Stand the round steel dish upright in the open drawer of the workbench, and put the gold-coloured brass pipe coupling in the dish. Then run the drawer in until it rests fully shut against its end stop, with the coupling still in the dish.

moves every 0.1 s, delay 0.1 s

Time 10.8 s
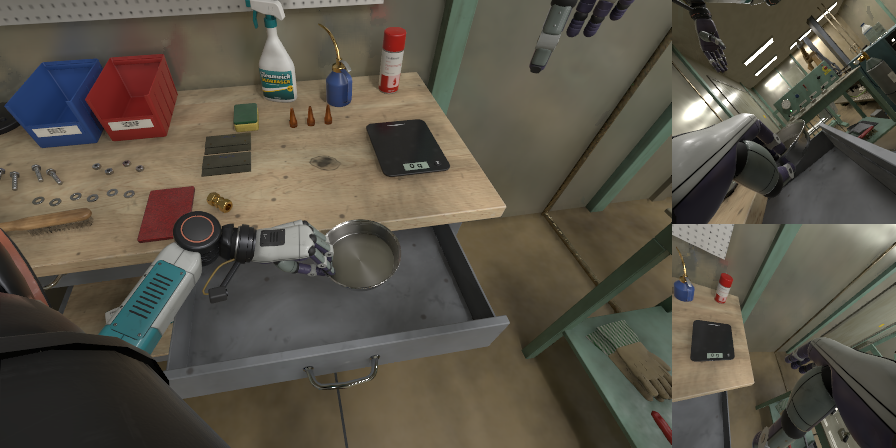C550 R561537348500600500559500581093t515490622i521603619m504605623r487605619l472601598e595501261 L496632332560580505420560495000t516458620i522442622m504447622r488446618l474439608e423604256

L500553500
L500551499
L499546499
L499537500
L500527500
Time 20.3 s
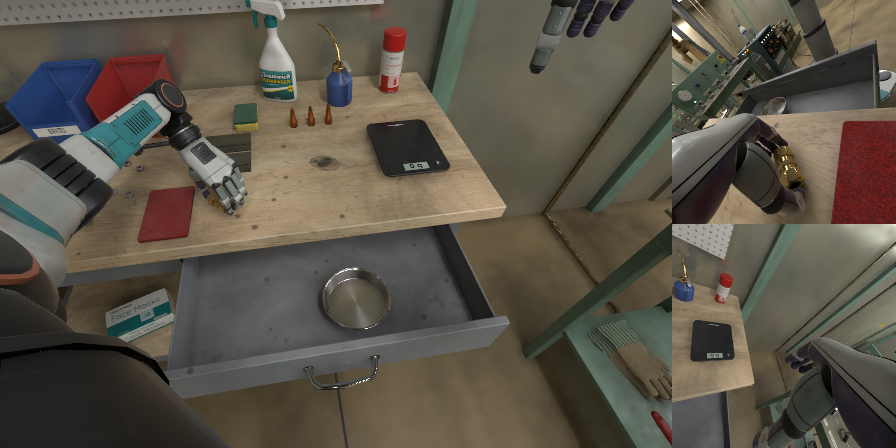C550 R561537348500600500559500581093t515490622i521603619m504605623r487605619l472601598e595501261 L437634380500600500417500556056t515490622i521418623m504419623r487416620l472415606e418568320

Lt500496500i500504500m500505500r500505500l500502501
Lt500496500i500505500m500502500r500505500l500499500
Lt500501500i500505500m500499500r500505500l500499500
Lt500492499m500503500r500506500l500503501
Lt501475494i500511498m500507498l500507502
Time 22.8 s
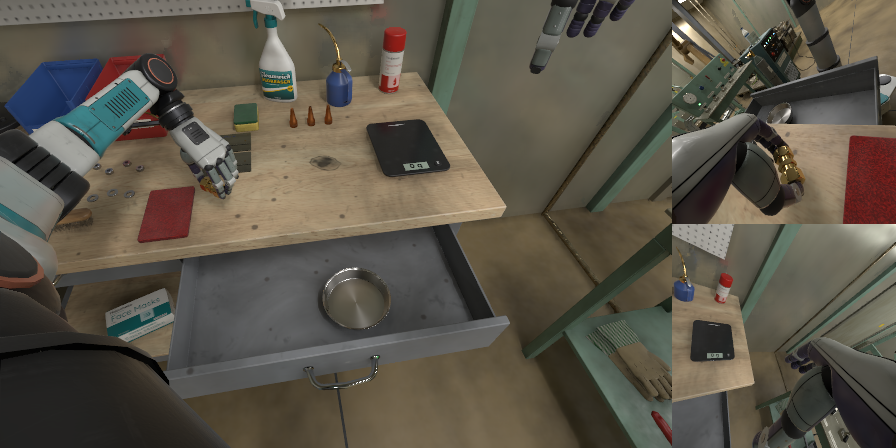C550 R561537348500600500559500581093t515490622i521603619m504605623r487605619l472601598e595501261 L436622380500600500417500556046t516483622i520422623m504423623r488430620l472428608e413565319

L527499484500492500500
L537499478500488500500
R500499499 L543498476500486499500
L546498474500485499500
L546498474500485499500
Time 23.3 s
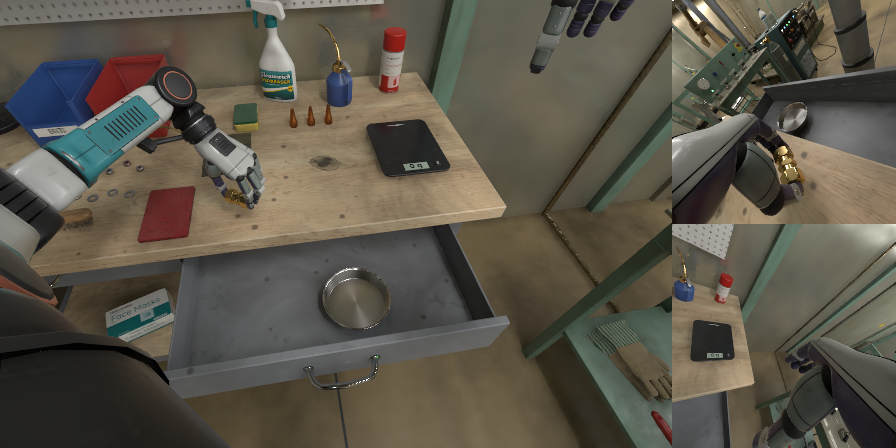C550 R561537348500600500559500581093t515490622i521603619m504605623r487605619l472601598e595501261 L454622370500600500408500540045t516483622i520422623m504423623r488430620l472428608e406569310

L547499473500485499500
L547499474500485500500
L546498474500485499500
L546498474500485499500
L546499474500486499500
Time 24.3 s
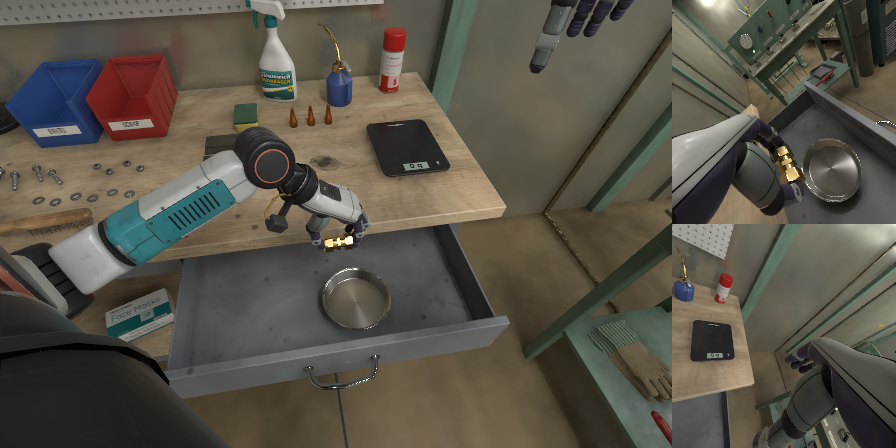C550 R561537348500600500559500581093t515490622i521603619m504605623r487605619l472601598e595501261 L504623342499600500401499483045t516483622i520422623m504423623r487430620l472428608e412587297

L522535487500483499500
L512545493500483500500e518525467
L504551496500484500500e516522465
L500552499500485500500
L498551500501488500500
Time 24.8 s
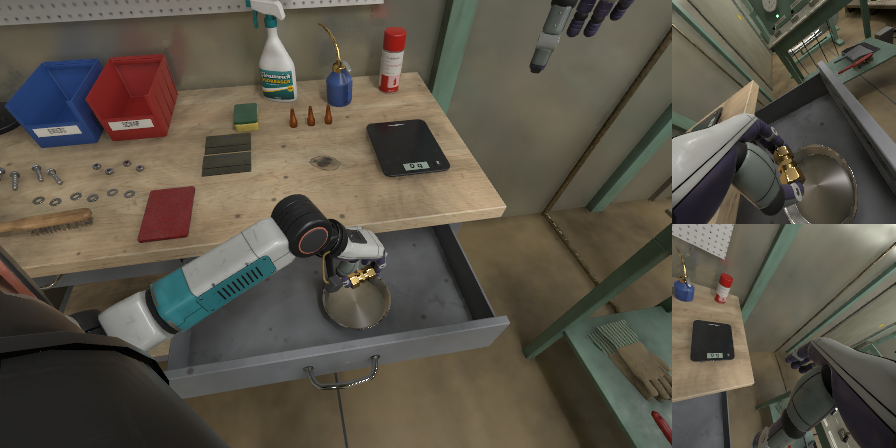C550 R561537348500600500559500581093t515490622i521603619m504605623r487605619l472601598e595501261 L513645337500600499412500453045t516483622i520422623m504423623r487430620l472428608e424600283

L498547499501492500500
L499537499500496500500
L499527500
L499519501
L499514500
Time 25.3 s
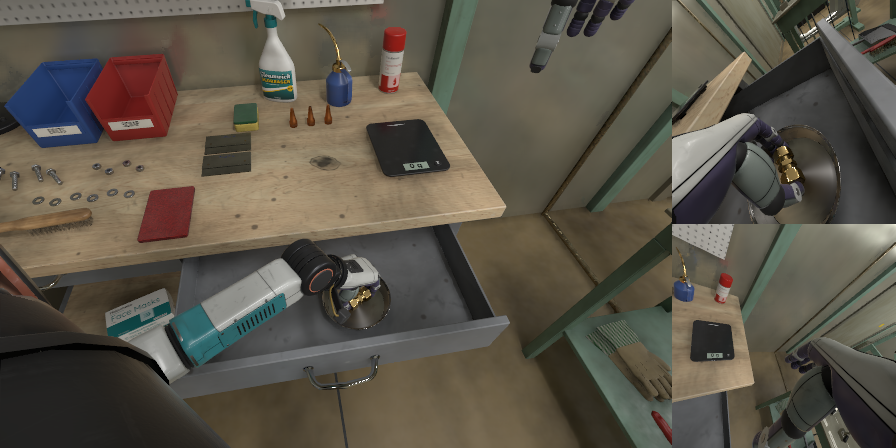C550 R561537348500600500559500581093t515490622i521603619m504605623r487605619l472601598e595501261 L513666337500600499417500444045t516483622i520422623m504423623r487430620l472428608e430605274

L499508500
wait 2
Lt501470491i500519497m500512497
Lt500489498i500506499m500504499
Lt500501500i500499500m500499500
Lr500499500l500499500
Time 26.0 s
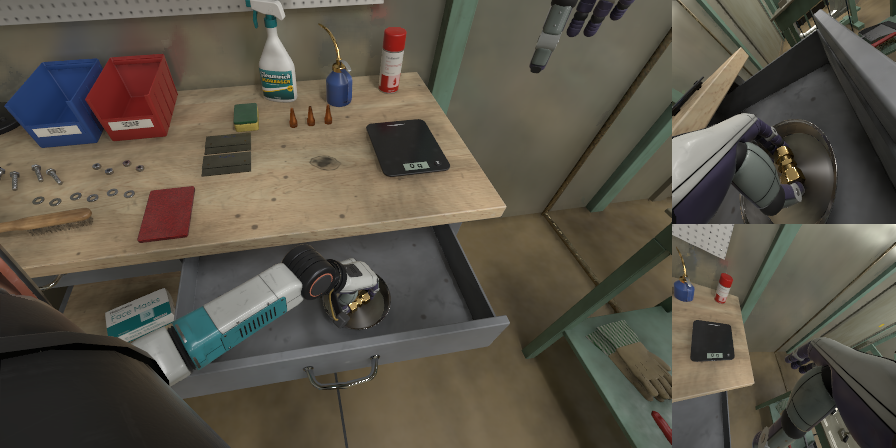C550 R561537348500600500559500581093t515490622i521603619m504605623r487605619l472601598e595501261 L513668337500600500417500444046t516484622i521422623m504422623r487430620l472428608e431605274

L500500499r500498500l500498500
Lt500501500i500499500m500499500r500498500l500498500
Lt500503500i500498500m500497500r500496500l500497500
Lt500507499i500493500m500493500r500492500l500492499
Lt500507500i500491500m500491500r500486500l501491498
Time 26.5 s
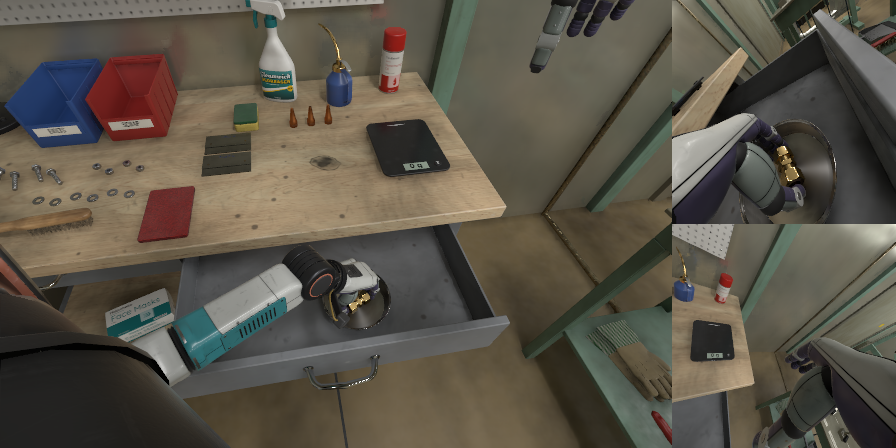C550 R561537348500600500559500581093t515490622i521603619m504605623r487605619l472601598e595501261 L513669337500600500417500444054t516488622i521419623m504419623r487426620l472424608e431605274

Lt499505500i500492500r500487500l500488497
Li500497500m500497500
Li500501500m500500499
Lt500499500m500501500
hold
hold
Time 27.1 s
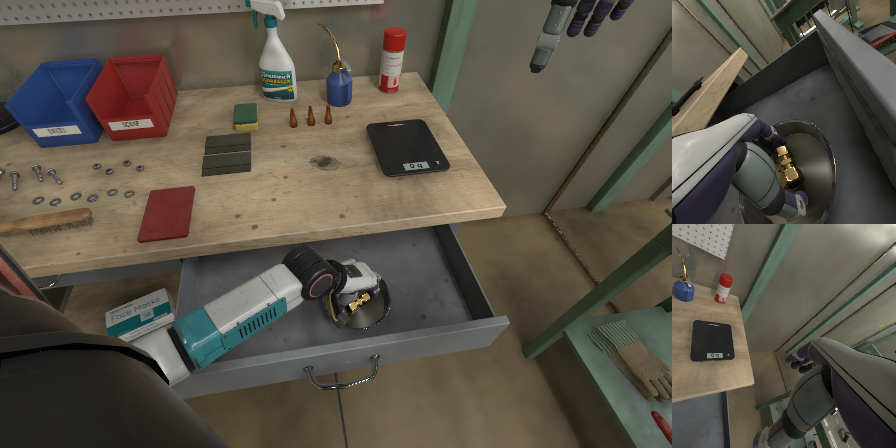C550 R561537348500600500559500581093t515490622i521603619m504605623r487605619l472601598e595501261 L513669337500600500417500444066t515493622i521412623m504412623r487412620l472411604e431605274

L500482500t500501500i500499500m500498500r500498500l500499500
L500463500501500500500t500505500i500495499m500495500r500495500l500496498
L499452499505499500500t500508500i500492499m500492500r500492500l500493497
L498449497509499500500t500510500i500491498m500490500r500492500l500492496e492498491
L493450489512500501500t500511500i500491498m500489500r500489500l500492496e488498482
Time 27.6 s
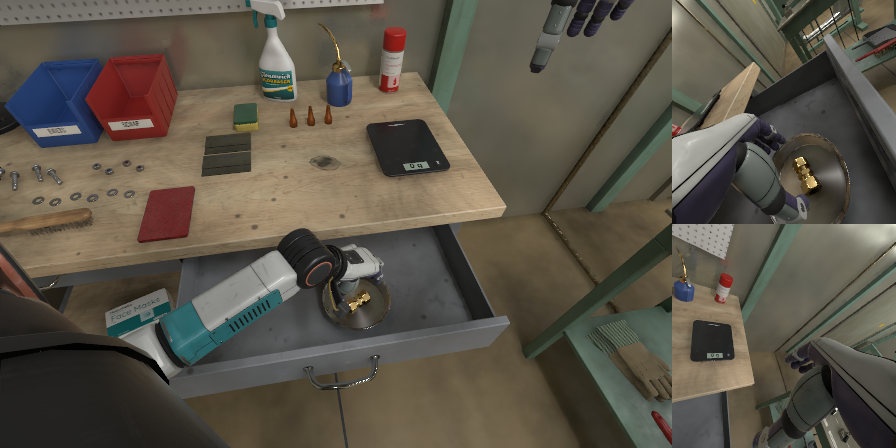C550 R561537348500600500559500581093t515490622i521603619m504605623r487605619l472601598e595501261 L513652337500600505417503444078t515499622i521405622m504406623r487405620l472405602e427604274

L486456479513499501500t500509500i500492498m500491500r500491500l500494497
L478471467513499500500
L472485458512500500500
L468493454512500500500
L467496454512499501500
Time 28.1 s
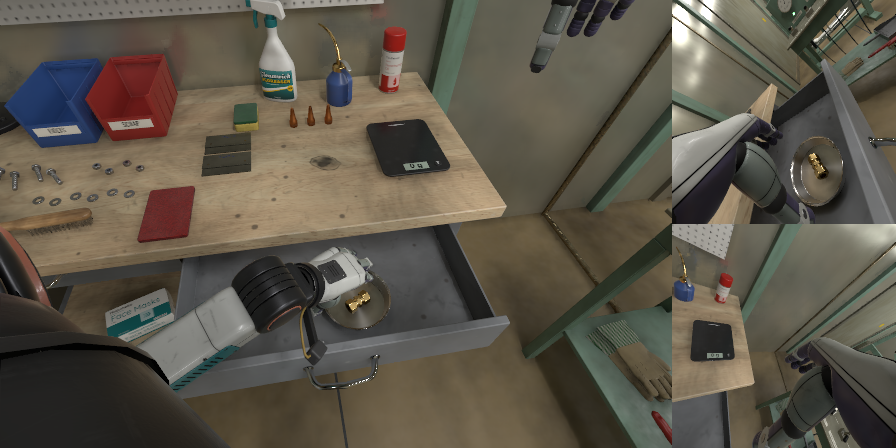C550 R561537348500600500559500581093t515490622i521603619m504605623r487605619l472601598e595501261 L502635322500596528418516445093t515510622i521396619m504395623r487395620l472398598e416600255

L467498453511499501500
L468499453511499500500
L467499453511500501500
L469500455511500501500
L477502467507500502500e496460467
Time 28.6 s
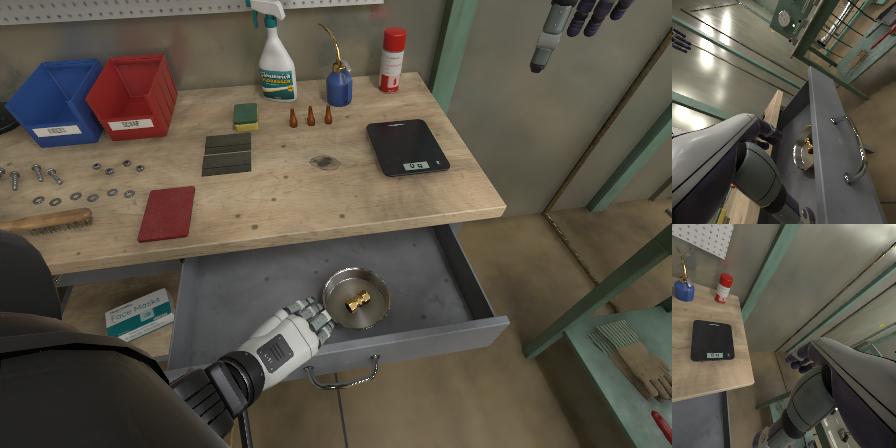C550 R561537348500600500559500581093t515490622i521603619m504605623r487605619l472601598e595501261 L484633298499588548419527449093t515510622i521396619m504395623r487395620l472398598e406577215

L487502481503500502500e474477510
L493502489502500500500e462488536
R498500501 L494502490e460492550
L494499490503500499500e463492555
R501499499 L493497491503500500500e475491542
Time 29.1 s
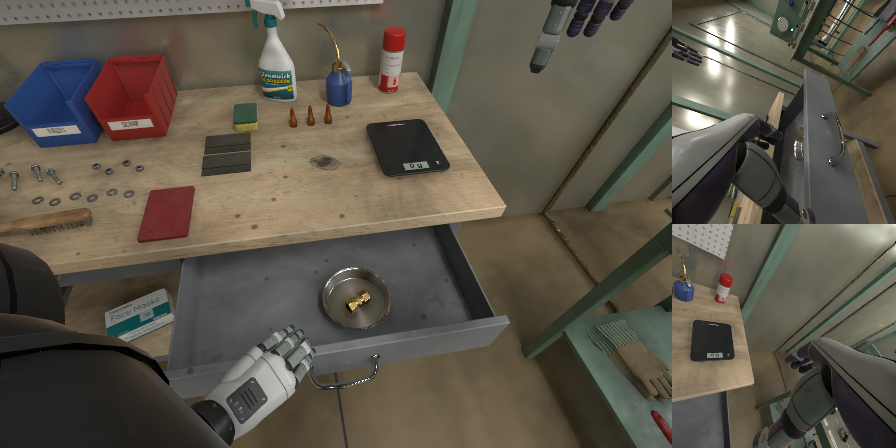C550 R561537348500600500559500581093t515490622i521603619m504605623r487605619l472601598e595501261 L478634289498585553419530450093t515510622i521396619m504395623r487395620l472398598e393564219

R500500500 L493498491503499500500e485493527
L493500490e490494519
L493500490502500500500e492495516
L491503488503500500500e493495514
L483514478506500500500e496497511
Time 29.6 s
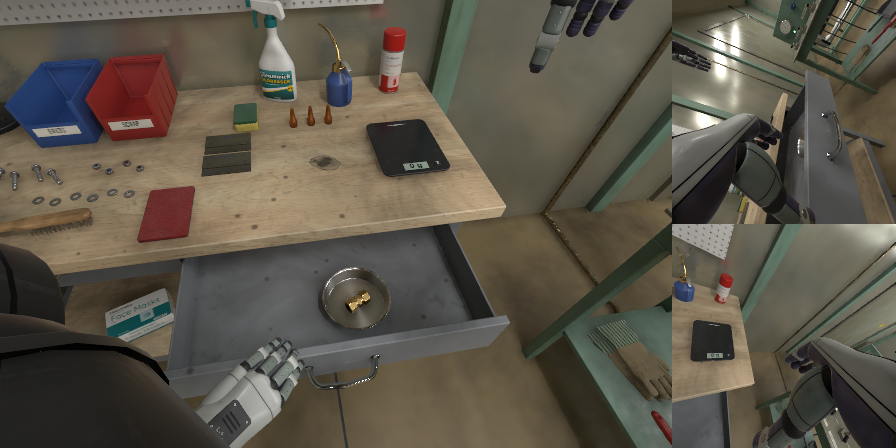C550 R561537348500600500559500581093t515490622i521603619m504605623r487605619l472601598e595501261 L474633284498582558419533451093t515510622i521396619m504395623r487395620l472398598e384560235

L480527471508500500500e500507515
L487541479e506524523
L494550493e513536527
L498555501e518537518
L499553503e520532505
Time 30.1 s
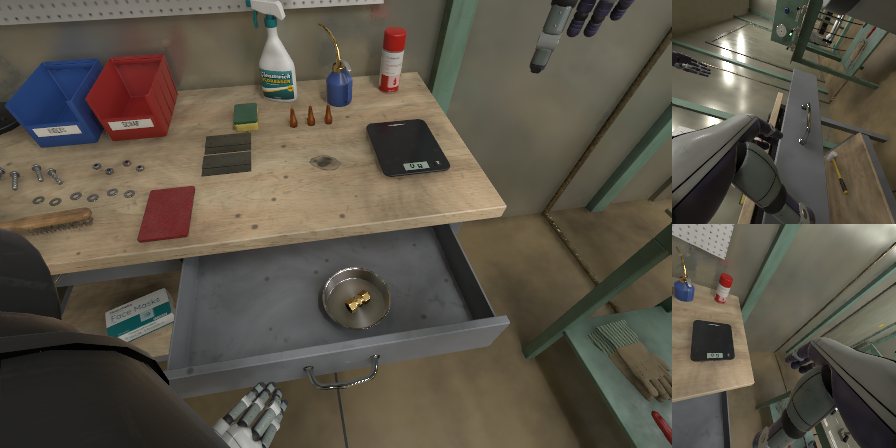C550 R561537348500600500559500581093t515490622i521603619m504605623r487605619l472601598e595501261 L468653275499576565419537454093t515510622i521396619m504395623r487395620l472398598e386568245

L499548505e520527500
L499540509e517522503
L498524518
L497510520
L497502512
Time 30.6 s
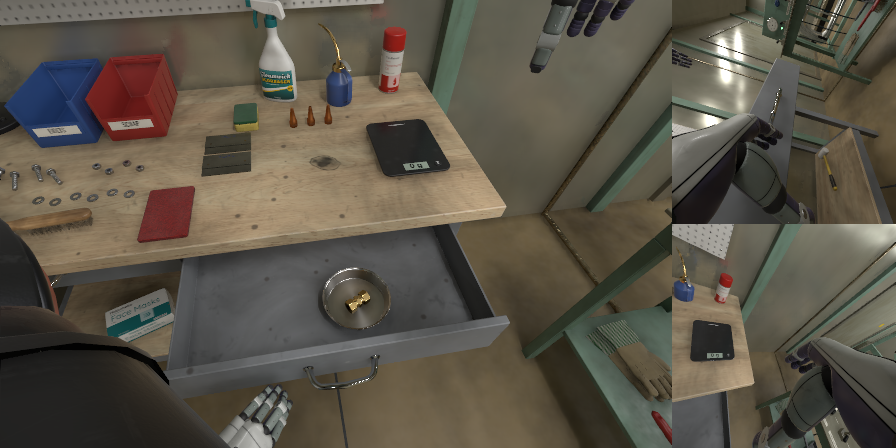C550 R561537348500600500559500581093t515490622i521603619m504605623r487605619l472601598e595501261 L467673282499577564419537454093t515510622i521396619m504395623r487395620l472398598e395582248

L499500503
hold
hold
L498500508
L497500516501500500500
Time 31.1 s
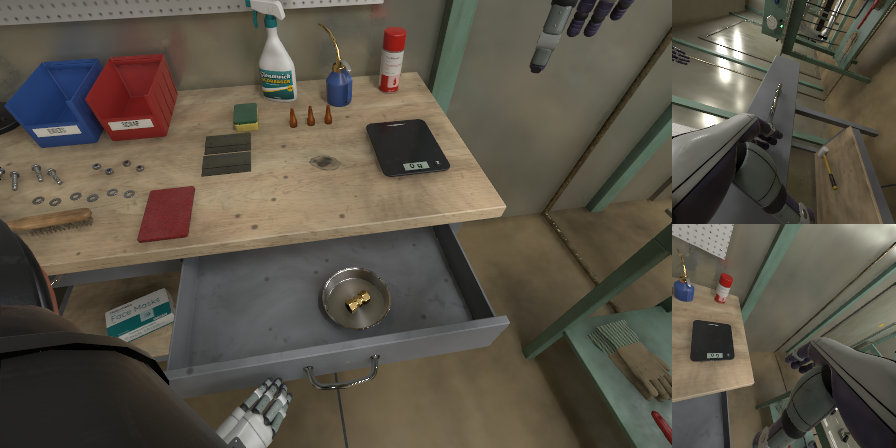C550 R561537348500600500559500581093t515490622i521603619m504605623r487605619l472601598e595501261 L466674284498577564419536454093t515510622i521396619m504395623r487395620l472398598e395582250

L497500524502499501500
L496501534504497501500r498499499
L495502543505495501500r497498499
L494502548505494501500r496497498
L494502549505495501500r496497499
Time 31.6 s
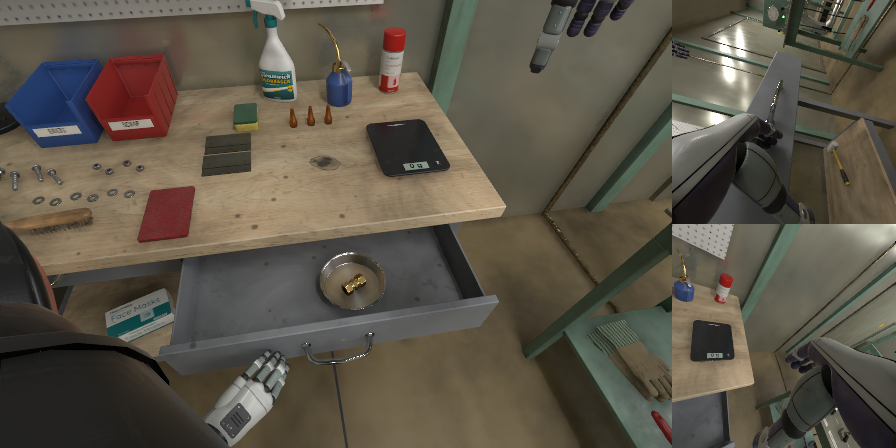C550 R561537348500600500559500581093t515490622i521603619m504605623r487605619l472601598e595501261 L464674299495572569420539454093t515510622i521396619m504395623r491396620l472398598e395583255

L493501548505495501500
L493501548505494501500r495497499
L493501549505494502500
L494501549506495501500r494498500
L494501548506495501500
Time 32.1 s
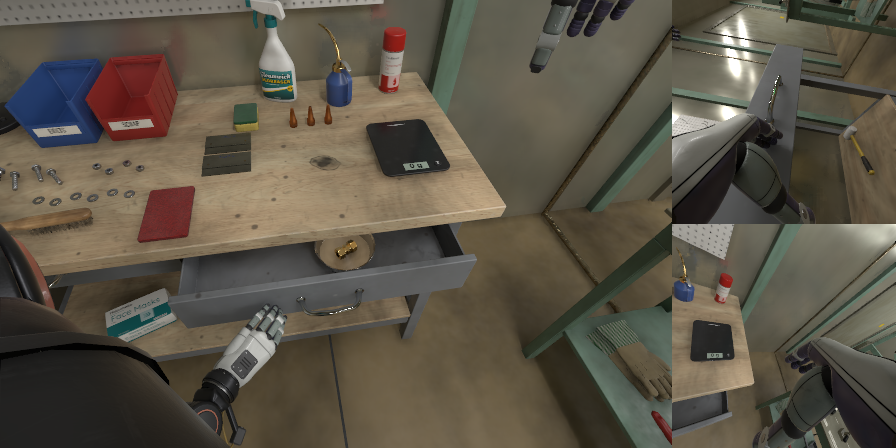C550 R561537348500600500559500581093t515490622i521603619m504605623r487605619l472601598e595501261 L461675324487565575423541451093t515510622i521396619m504395623r490395619l472398598e399587263

L493500548506494501500r493498500
L493500547505494501500
L494500544505495501500r493498499
L495500538504496500500r494497499
L495499529502497500500r495498499
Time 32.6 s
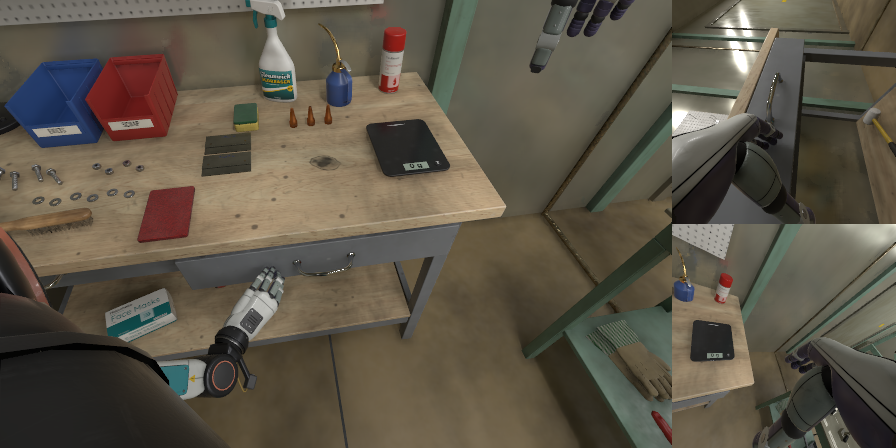C550 R561537348500600500559500581093t515490622i521603619m504605623r487605619l472601598e595501261 L458676347480557580425544450093t515510622i521396619m504395623r486394619l472398598e406592271

L496499522501498500500
L497499518r498499499
L496499518
L496499518r499500500
L496499517
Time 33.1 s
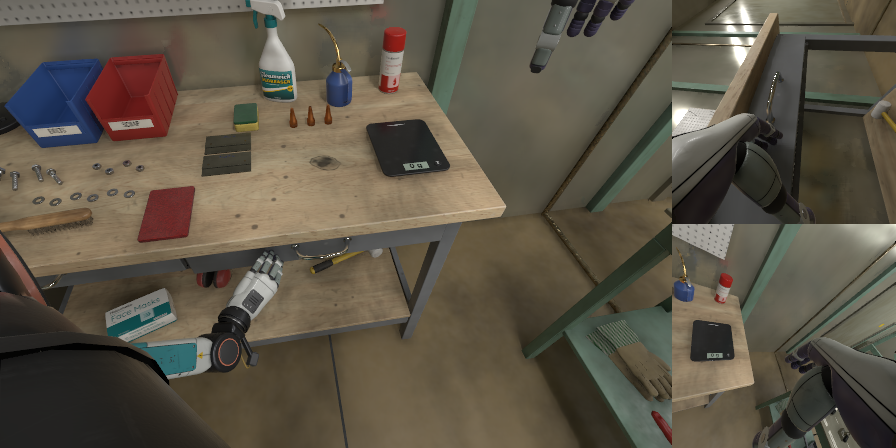C550 R561537348500600500559500581093t515490622i521603619m504605623r487605619l472601598e595501261 L456676358479555581426545450093t515510622i521396619m504395623r485393619l472398598e409594276

L499500509r500501500
Lr502501501
L499500504
Lr502500500
L500501501
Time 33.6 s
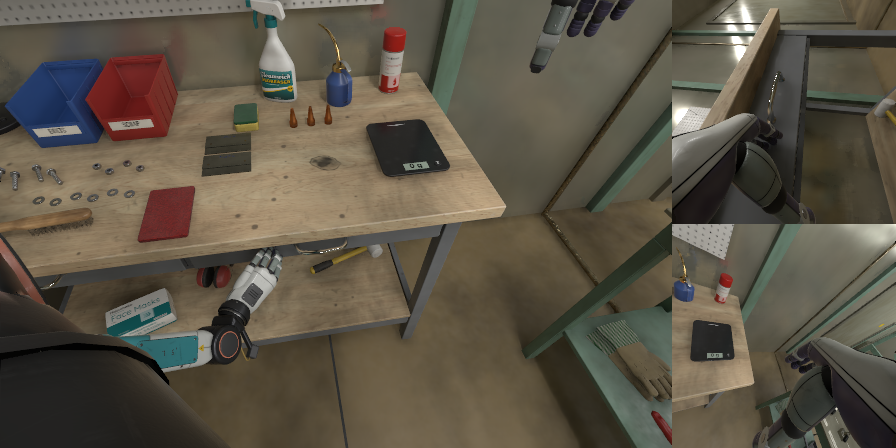C550 R561537348500600500559500581093t515490622i521603619m504605623r487605619l472601598e595501261 L456675361479555581426546450093t515510622i521396619m504395623r487394620l472398598e410594278

L502500489
L504499473
L506497461
L507496456
L507496456
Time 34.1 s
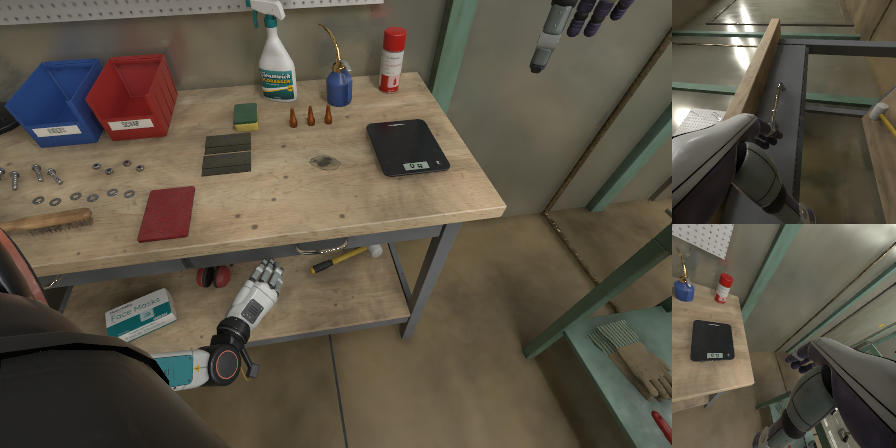C550 R561537348500600500559500581093t515490622i521603619m504605623r487605619l472601598e595501261 L458675348479556580427545449093t515510622i521396619m504395623r488394619l472398598e408593272

L507497458
L506497465
L504497474
L502499486
L501500495
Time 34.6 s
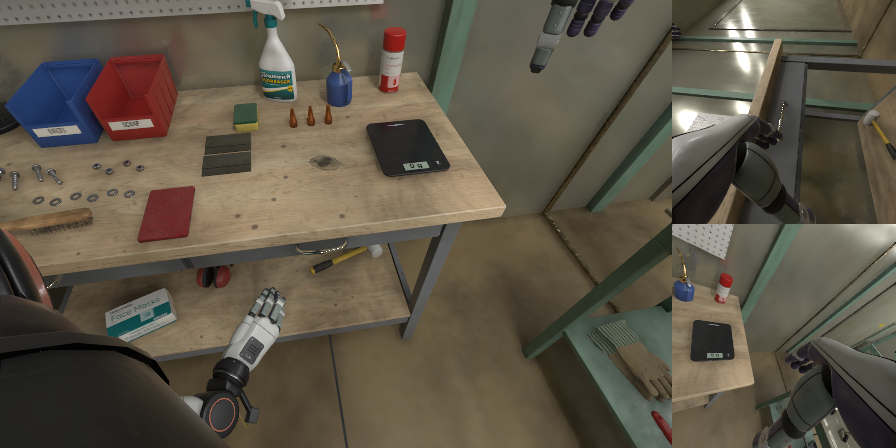C550 R561537348500600500559500581093t515490622i521603619m504605623r487605619l472601598e595501261 L460673329478556580427545449093t515510622i521396619m504395623r488394619l472398598e404592262

hold
hold
hold
hold
hold
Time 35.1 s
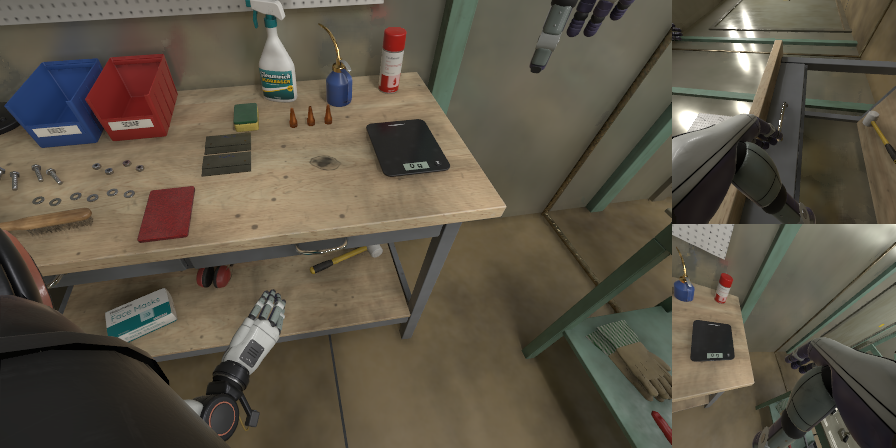C550 R561537348500600500559500581093t515490622i521603619m504605623r487605619l472601598e595501261 L461673329479556580427545449093t515510622i521396619m504395623r488394619l472398598e404592261

hold
hold
hold
hold
hold
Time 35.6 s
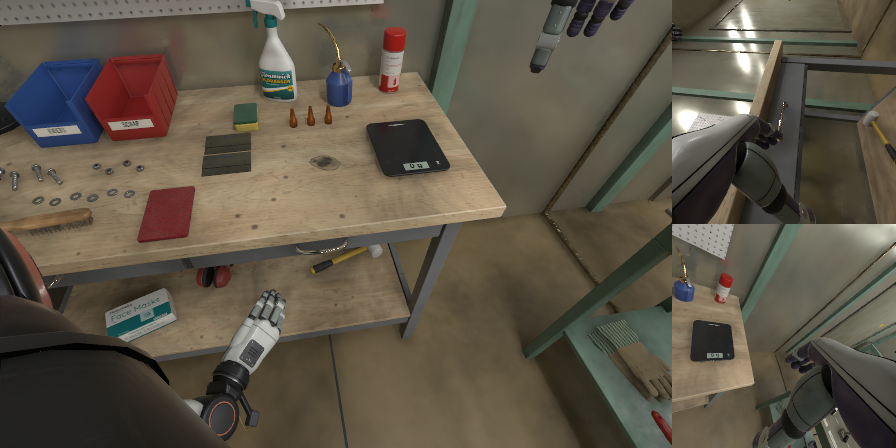C550 R561537348500600500559500581093t515490622i521603619m504605623r487605619l472601598e595501261 L461673329479556580427545449093t515510622i521396619m504395623r488394619l472398598e404592261

done
